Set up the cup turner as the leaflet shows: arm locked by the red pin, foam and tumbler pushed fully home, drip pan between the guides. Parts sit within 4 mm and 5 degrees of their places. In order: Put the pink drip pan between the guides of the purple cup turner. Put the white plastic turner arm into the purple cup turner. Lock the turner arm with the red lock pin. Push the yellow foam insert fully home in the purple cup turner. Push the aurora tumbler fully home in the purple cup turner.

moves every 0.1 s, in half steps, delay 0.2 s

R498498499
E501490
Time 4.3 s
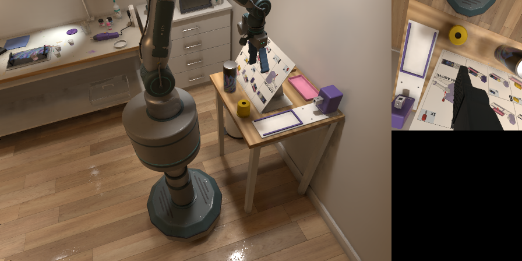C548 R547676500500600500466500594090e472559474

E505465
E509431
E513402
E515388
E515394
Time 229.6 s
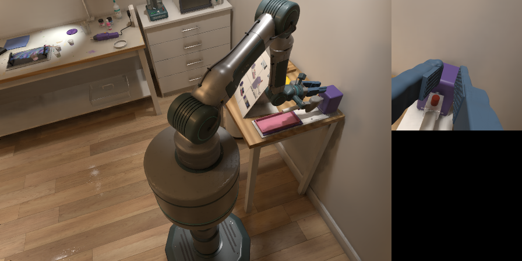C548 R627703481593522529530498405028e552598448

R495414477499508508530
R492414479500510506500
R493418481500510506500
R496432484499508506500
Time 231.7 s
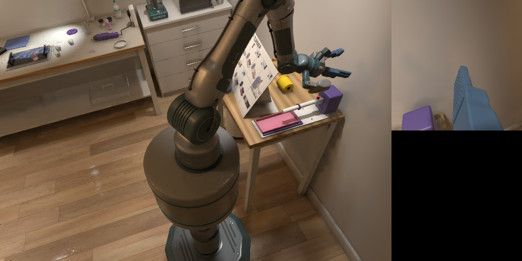C548 R635669459595530492481536409090e537567433

R512490416569570488500
R501496419571574486500
R491502424574578483500
R483508434574580480500
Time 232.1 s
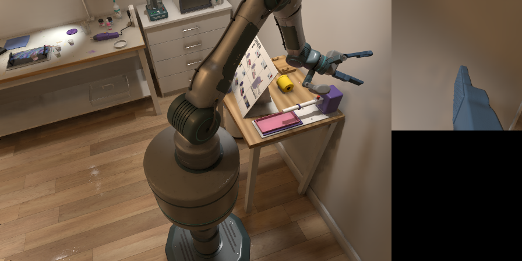C548 R640667442587535464451572451090e539567430

R476514445573582479500
R472518460574586478500
R467520476572588478500
R465520492569588480500
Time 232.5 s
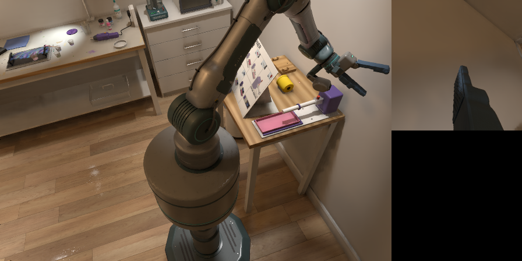C548 R637669428565550443455586524090e541567427

R466518509566586479500
R468516524563586482500
R473512538559584483500
R478506549555580488500
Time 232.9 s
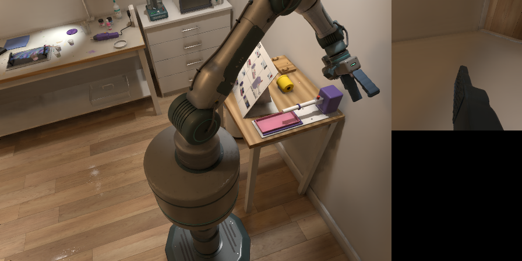C548 R631673427536572442503562579090e543567424

R483500555551576491500
R487492557549572494500
R491488558545566496500
R495482558540558499500
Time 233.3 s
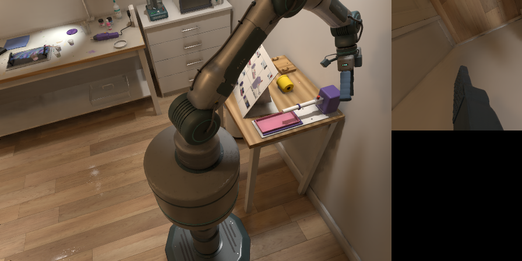C548 R626675437515590460557526578090e545568422

R497480555535552500500
R501480548530544503500
R503480539527536502500
R502482532521528502500
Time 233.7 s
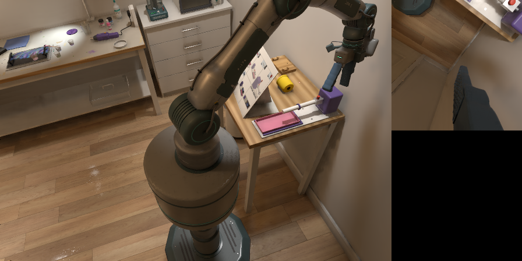C548 R626672449504599483587505550090e546567419

R501484524514520502500
R499490515508512501500
hold
R498496499502500501500
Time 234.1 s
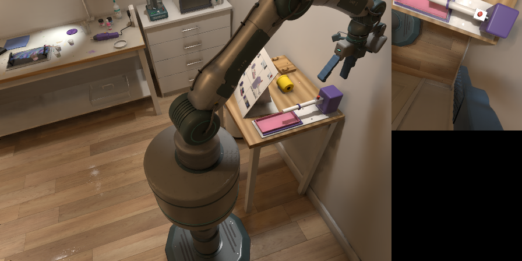C548 R626669456500600498595500530090e547567418

hold
hold
hold
hold
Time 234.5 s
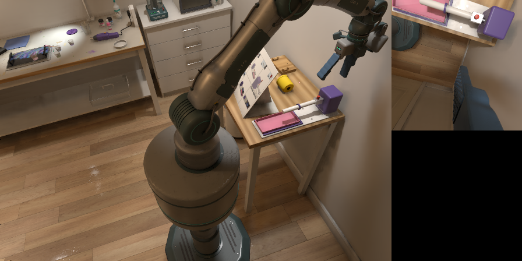C548 R627668457500600500596500528090e547567418

hold
R496498499
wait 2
R498498499
B500504500
B501512500
B503523500
B504534500
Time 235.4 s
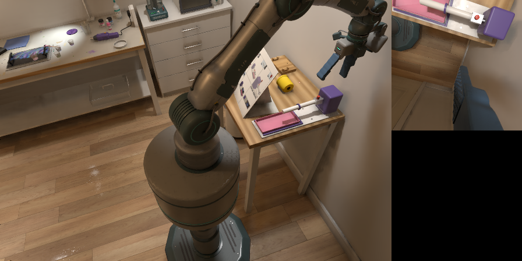C548 R626669457500600500596500528090e547567418

B505544500
B506553500
B507560499
B507565499
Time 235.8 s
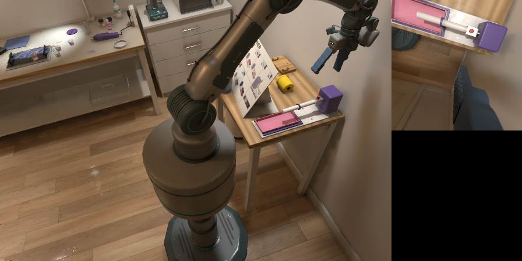C548 R623669470500600500596500528090e544568431

B507568500
B507569500
B508568500
B508566500
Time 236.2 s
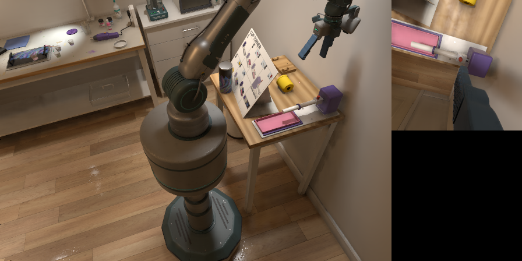C548 R617669496500600500596500528090e538567457

B507562500
B506555499
B505547499
B504538500
